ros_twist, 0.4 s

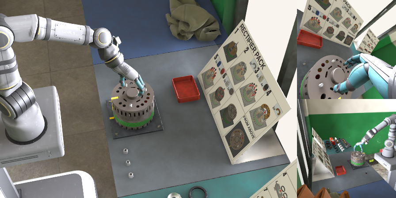R 446 -2 155, 0 0 -100, 71 -71 0, 62, tips 13 2 105, 20 77 105, 5 77 106. Base. Camera 315 -1001 1279, 12 64 -76, 98 -21 -2

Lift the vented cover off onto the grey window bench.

twist: {linear: {x: 0.004, y: 0.000, z: -0.026}, angular: {x: 0.01, y: -0.01, z: -0.02}}
gripper: {position: 0.063}
thumb: {thumb_x: 0.000, thumb_y: 0.000, thumb_z: 0.000}
index: {index_x: 0.000, index_y: 0.000, index_z: 0.000}
middle: {middle_x: 0.000, middle_y: 0.000, middle_z: 0.000}
cmd_vel: {linear: {x: 0.000, y: 0.000}, angular: {z: 0.000}}
